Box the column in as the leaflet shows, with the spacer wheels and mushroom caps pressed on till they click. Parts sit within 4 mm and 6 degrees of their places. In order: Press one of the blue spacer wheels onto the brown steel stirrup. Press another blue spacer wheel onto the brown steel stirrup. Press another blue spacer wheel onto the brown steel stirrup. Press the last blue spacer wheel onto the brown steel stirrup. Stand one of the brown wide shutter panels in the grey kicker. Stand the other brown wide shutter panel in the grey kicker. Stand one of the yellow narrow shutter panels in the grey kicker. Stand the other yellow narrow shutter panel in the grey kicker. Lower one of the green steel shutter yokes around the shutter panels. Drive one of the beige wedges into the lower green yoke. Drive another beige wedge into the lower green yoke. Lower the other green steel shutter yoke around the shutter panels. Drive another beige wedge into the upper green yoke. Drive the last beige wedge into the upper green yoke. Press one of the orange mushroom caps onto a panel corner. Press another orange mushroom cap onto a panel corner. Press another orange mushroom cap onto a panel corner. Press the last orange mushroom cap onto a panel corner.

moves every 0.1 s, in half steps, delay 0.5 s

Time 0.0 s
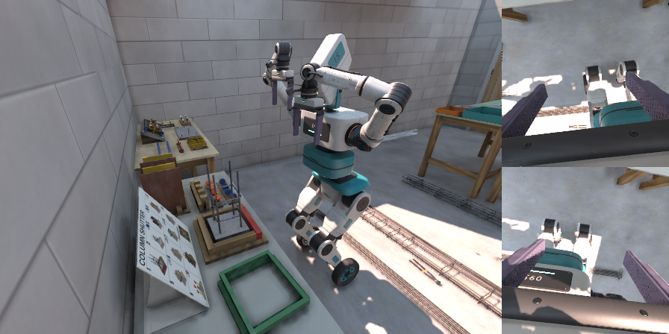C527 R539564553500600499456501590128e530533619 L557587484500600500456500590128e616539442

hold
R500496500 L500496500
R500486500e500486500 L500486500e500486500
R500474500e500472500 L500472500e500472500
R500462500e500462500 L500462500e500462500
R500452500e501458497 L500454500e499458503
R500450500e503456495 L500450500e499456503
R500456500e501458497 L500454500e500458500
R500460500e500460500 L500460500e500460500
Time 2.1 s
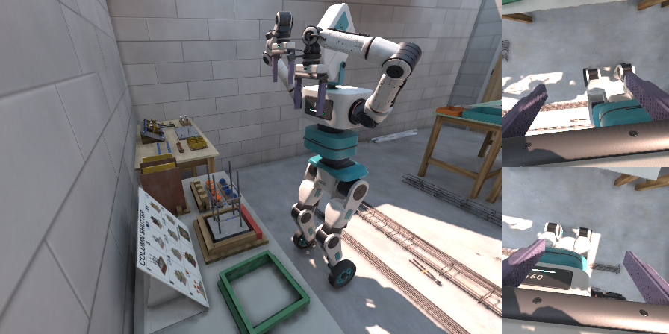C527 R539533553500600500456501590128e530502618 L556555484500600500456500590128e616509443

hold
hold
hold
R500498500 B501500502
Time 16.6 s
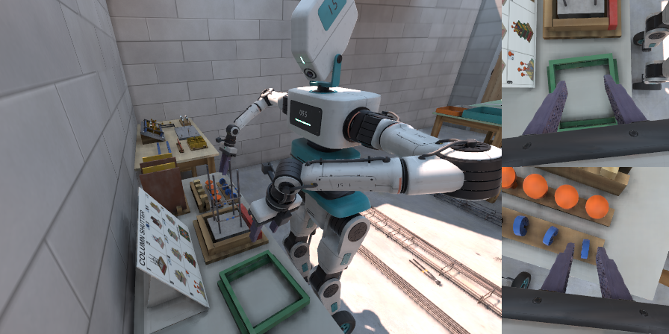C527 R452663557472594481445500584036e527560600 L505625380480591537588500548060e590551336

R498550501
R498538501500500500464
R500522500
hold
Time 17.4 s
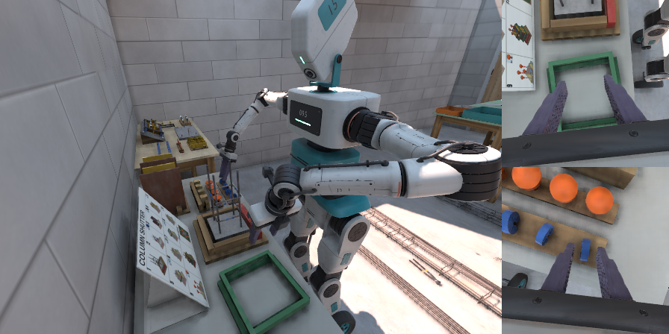C527 R452674557472594481445500583036e519560597 L505625380480591538588500547060e590551336

R499440498500498500500
R501414477500490500500
R504406448500480500500
R504426410500460500500
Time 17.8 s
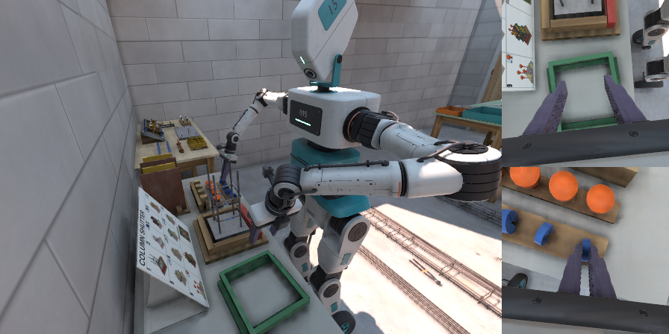C527 R452674557472594481445500583011e519560597 L505625380480590538588500547060e590551336

R509456379499440498500
R511472368499432498500
R515474373499432498500
R516474375498432501500
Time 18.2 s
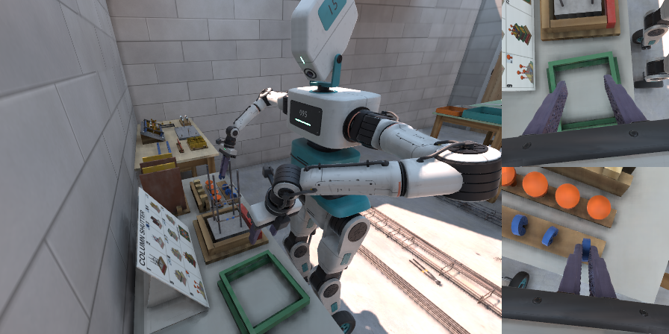C527 R452659554472594480441500580011e527559600 L505625380480590538588500547060e590551336

R516476375498432501500
R516476377499432498500
R515472379500432500500e411490422
R516474381498434501500e416490412
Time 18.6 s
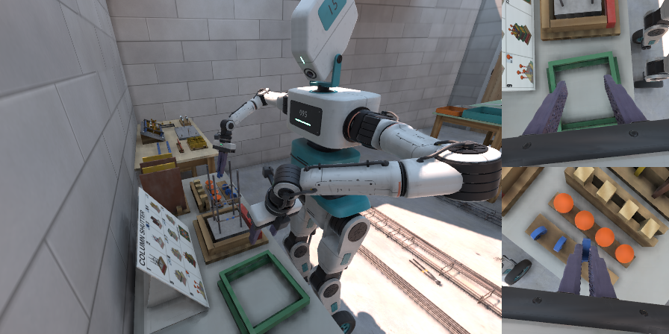C527 R453649528484594470412500547011e513558595 L505625380480591537588500547060e590551336

R518482382498440501500e426492402
R526498380500462500500e435498404
R529512383e449502409
R527518409
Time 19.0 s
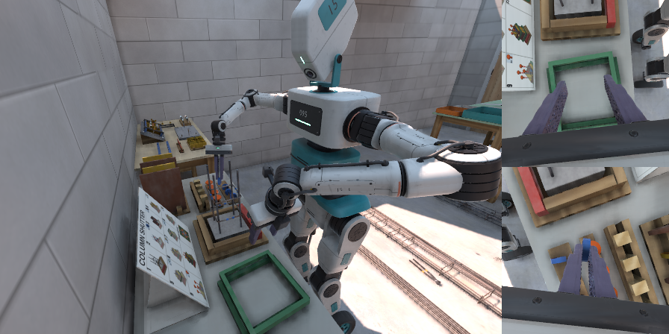C527 R456644501502594466400501496011e493557580 L505625380480591537588500547060e590550336

R521512441 L500500500
R510504472
R501502491
hold
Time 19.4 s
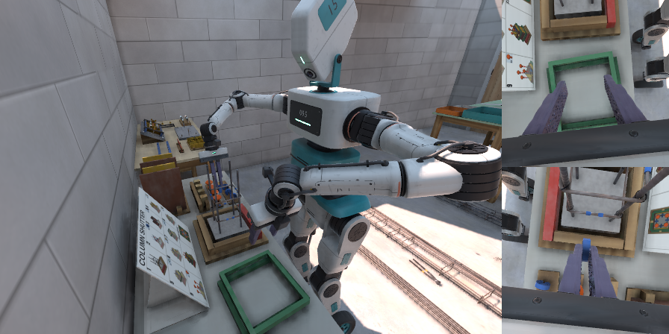C527 R461641474515594470408501460011e478556558 L505625380480591537588500547060e590551336

hold
hold
hold
R501500502
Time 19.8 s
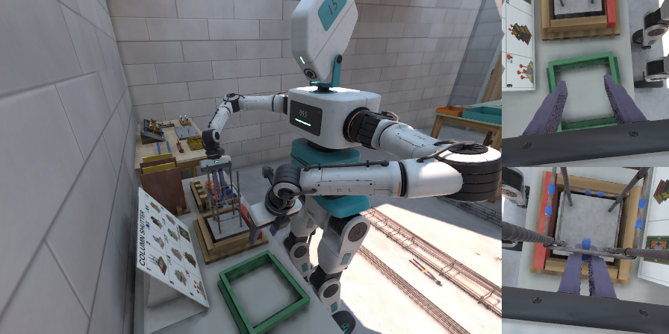C527 R464643463514594469408501461011e475558552 L505625380480591537588500547060e590551336

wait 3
R498506501
R497512499
R497518499498498501500
R498520501
R498518501
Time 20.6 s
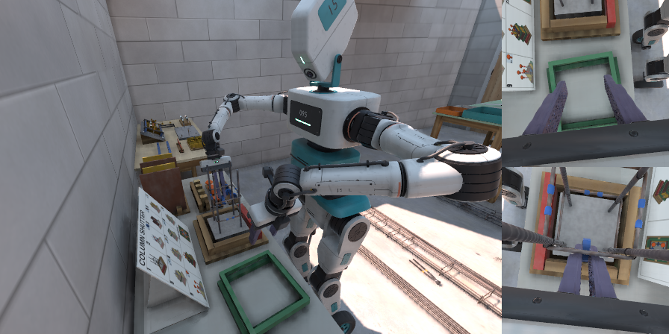C527 R464644463514594469408501461011e475558552 L505625380480590538588500547060e590551336

R500518500
R502516499
R502512499
R500508500
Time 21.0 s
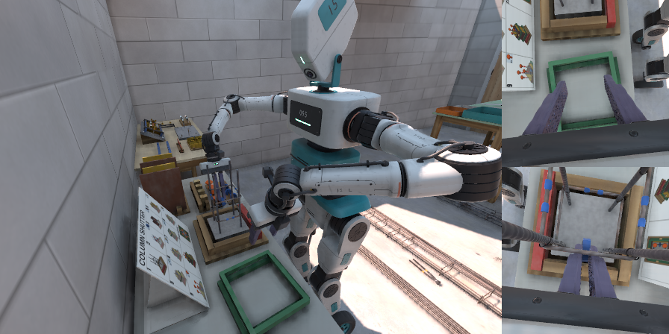C527 R463647463514594468408500460011e475560552 L505625380480591538588500547060e590551336

hold
hold
R502502499500500500515
R502500499
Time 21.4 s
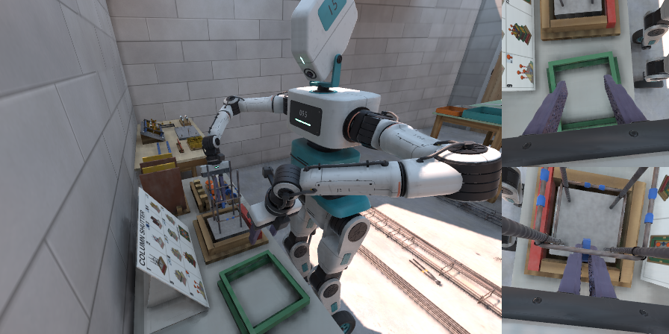C527 R463650463514594469408500460011e475561551 L505625380480591538588500547060e590551336

hold
R500498500
hold
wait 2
R501472504500502500500
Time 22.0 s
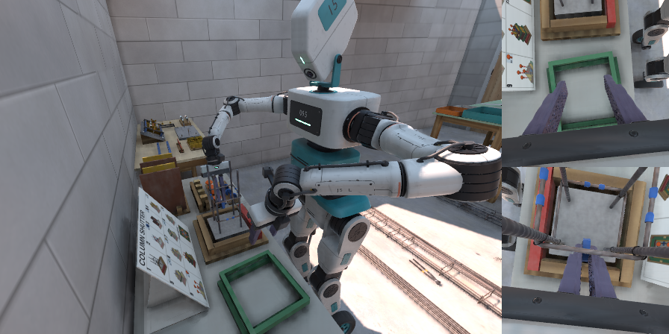C527 R463650463514594469408500460011e475561551 L505625380480591538588500547060e590551336

R499450515e504470518
R485454549
R471470585502502499500
R470484596499514498500
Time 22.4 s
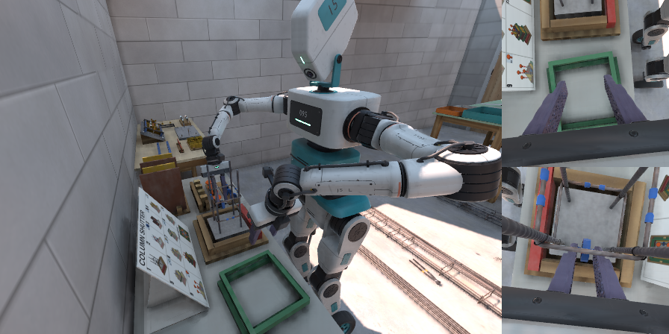C527 R463650463514594469408500460026e475561551 L505625380480591538588500547060e590551336

R479496591499530498510
R488504580502548499500e548496570
R493506570502560499500e552496567
R496508571500566500500e557500565
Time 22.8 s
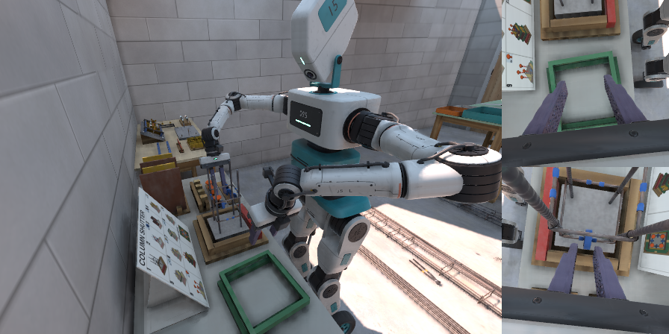C527 R460641474513594469408500462026e479556561 L505625380480590538588500547060e590551336

R497512575500566500500
R498512572500566500500
R498512570502566499500
R498510572502566499500
